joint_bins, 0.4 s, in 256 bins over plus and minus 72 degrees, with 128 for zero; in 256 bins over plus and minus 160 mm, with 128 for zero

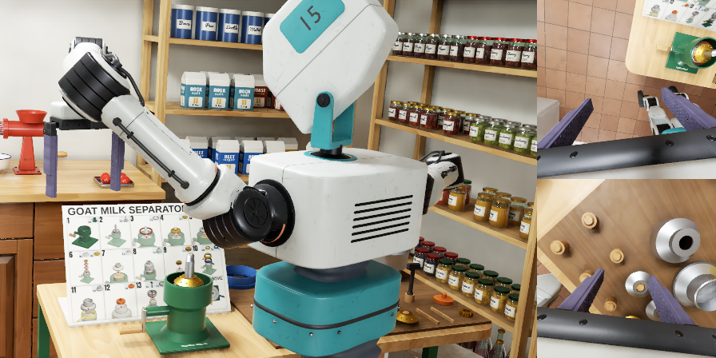R joints 96 74 -112 118 -97 74 19, 371 -346 892, 0 0 -100, 44 -90 0, 82. L joints -25 135 42 93 -49 94 -149, 426 310 1208, 0 0 -100, 0 -100 0, 128. Torso joints 406. Base. Camera -799 1010 1530, 70 -69 -20, -69 -72 8

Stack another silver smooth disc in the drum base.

122 138 126 123 124 121 114 164 128 128 128 128 128 128 128 255 128 128 128 128
